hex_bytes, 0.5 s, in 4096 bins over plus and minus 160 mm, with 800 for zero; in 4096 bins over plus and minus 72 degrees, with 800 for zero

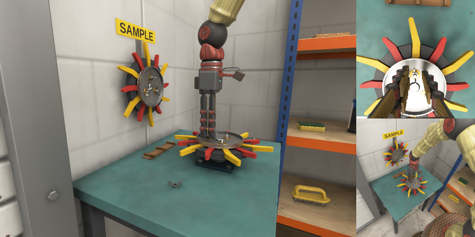R 98 158 574, 0 100 0, 40 0 92, 26. Base. Camera 260, 0 21 98, 100 0 0

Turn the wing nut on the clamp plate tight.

7FE7FD82980380B7C9FFF800800800
